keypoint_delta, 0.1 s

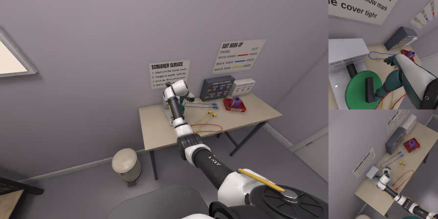R 146 527 604, 0 100 0, 66 0 75, 96, tips 11 -14 122, 21 108 123, 4 109 124, -12 110 120, -28 105 102. Base. Camera 658, 0 69 72, 100 0 0

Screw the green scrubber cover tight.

R484501506502500496496502501t501488492i500504497m500504498r500503498l499505496 B500500500
